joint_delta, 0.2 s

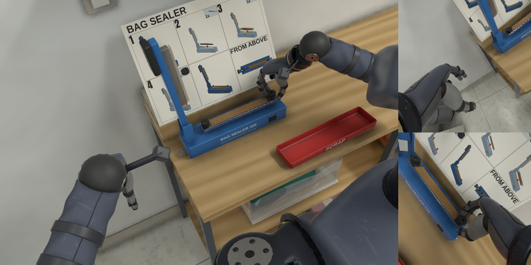R joints 58 36 -50 105 50 -82 29, 580 -129 91, 0 0 -100, 92 39 0, 30, tips 15 25 124, 24 70 125, 6 69 125, -10 40 62, -21 39 57. L joints 68 98 -51 136 80 -71 42, 395 358 185, 0 0 -100, -100 0 0, 70, tips 15 -4 125, 24 -89 126, 6 -89 125, -10 -40 66, -22 -39 60. Torso joints 581. Base. Camera -74 310 810, 64 -19 -74, -41 -90 -12

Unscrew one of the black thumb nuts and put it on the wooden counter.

R507439474516341345775494t500507499i499497499m500498499r500501502l500500501 L500500499500500501500501t500500500i500500500m500500500r500500501l501500500 B500500500
